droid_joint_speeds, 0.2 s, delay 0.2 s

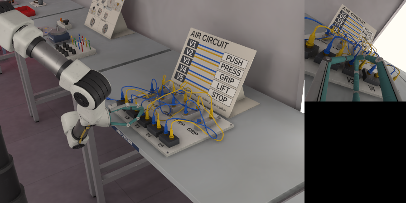R joints -4 64 -70 102 -54 -94 -132, 379 -494 64, 78 -62 -11, -62 -78 3, 4, tips 0 -12 198, 7 4 198, 0 5 197. Torso joints 518. Base. Camera -893 -1239 902, 77 42 -48, 44 -90 -7

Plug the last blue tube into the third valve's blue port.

[-0.01, 0.03, 0.00, 0.04, 0.00, -0.01, 0.00, 0.80, 0.000, 0.000, 0.000, 0.000, 0.000, 0.000, 0.000, 0.000, 0.000, 0.000, 0.000, 0.000, 0.00]
